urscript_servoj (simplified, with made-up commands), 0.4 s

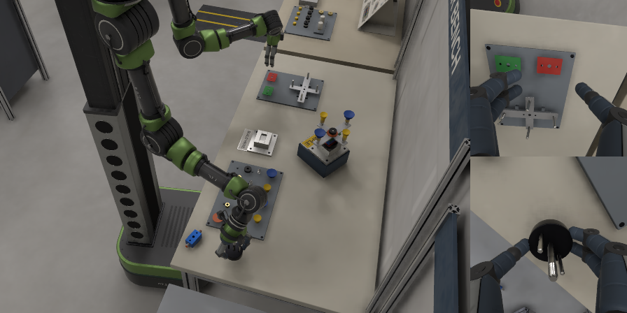R joints 28 3 82 -38 -97 -74, 381 -456 58, 0 0 -100, 70 71 0, 48, tips 0 -32 144, 12 33 147, -12 34 147. L joints 28 1 96 -32 -72 -125, 439 474 129, 0 0 -100, 17 99 0, 71, tips 0 45 146, 12 -43 147, -12 -43 147. Torso joints 841. Base. Camera 465 -1168 1374, -7 64 -76, 99 12 1
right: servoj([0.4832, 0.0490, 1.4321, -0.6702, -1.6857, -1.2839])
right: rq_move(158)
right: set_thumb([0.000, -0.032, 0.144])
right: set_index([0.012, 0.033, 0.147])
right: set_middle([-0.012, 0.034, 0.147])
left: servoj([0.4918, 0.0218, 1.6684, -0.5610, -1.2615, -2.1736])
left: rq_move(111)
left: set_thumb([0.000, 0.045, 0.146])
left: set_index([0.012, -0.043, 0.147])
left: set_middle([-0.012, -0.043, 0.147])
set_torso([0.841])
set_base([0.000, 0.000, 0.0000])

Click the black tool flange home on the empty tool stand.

right: servoj([0.1656, -0.0916, 1.6568, -0.6858, -1.7328, -1.3645])
right: rq_move(188)
right: set_thumb([0.000, 0.001, 0.131])
right: set_index([0.012, 0.003, 0.138])
right: set_middle([-0.012, 0.004, 0.138])
left: servoj([0.4915, 0.0224, 1.6675, -0.5608, -1.2618, -2.1733])
left: rq_move(110)
